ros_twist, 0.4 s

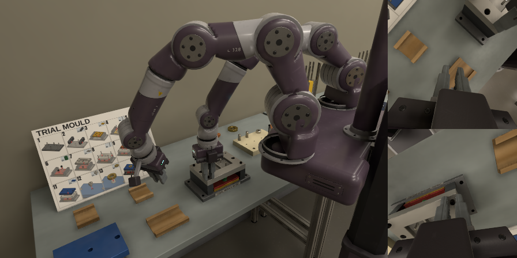R 332 173 96, 0 0 -100, 46 89 0, 15. L 393 335 148, 12 -39 -91, -96 -30 0, 14. Base. Camera -158 729 644, 63 -64 -44, -73 -68 -5

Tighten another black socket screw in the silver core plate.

right_twist: {linear: {x: 0.000, y: -0.002, z: 0.000}, angular: {x: 0.00, y: 0.00, z: 2.04}}
right_gripper: {position: 0.015}
left_twist: {linear: {x: 0.000, y: 0.000, z: 0.000}, angular: {x: 0.00, y: 0.00, z: 0.00}}
left_gripper: {position: 0.014}
cmd_vel: {linear: {x: 0.000, y: 0.000}, angular: {z: 0.000}}
